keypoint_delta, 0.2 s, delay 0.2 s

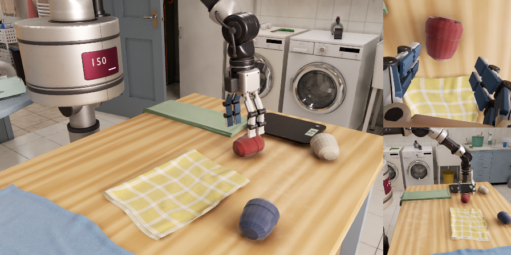R 140 373 869, 8 100 -2, 49 -6 -87, 87. Camera 1334, 0 40 92, 100 1 0

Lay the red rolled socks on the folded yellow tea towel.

R515502522501494512495504508
